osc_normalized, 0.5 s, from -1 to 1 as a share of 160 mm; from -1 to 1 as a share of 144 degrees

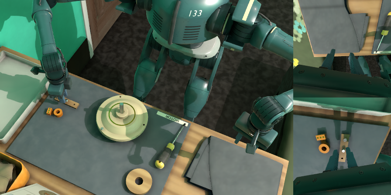R 431 -316 52, 0 0 -100, -94 -34 0, 22. L 401 363 191, 0 0 -100, -26 -97 0, 40. Base. Camera 938 228 1104, -51 -20 -83, -42 91 4

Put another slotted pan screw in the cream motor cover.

[-0.012, -0.003, -0.100, 0.000, 0.000, 0.000, 0.60, 0.000, 0.000, 0.000, 0.000, 0.000, 0.000, 0.27, 0.000, 0.000, 0.000]
